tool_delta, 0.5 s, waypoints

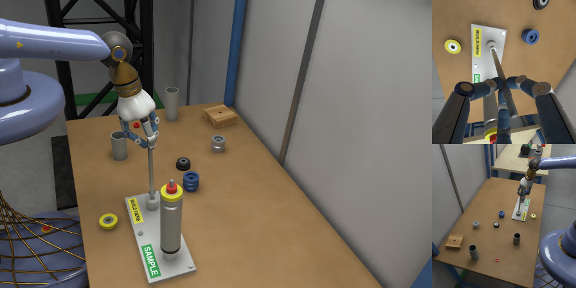R -123 551 756, 26 96 2, 96 -26 3, 7, tips 0 -11 145, 10 6 145, -10 5 145. Base. Camera 791, 5 58 81, 100 -9 0

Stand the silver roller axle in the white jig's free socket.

R501499512500500500493t500508496i485495491m515495492 B500500500
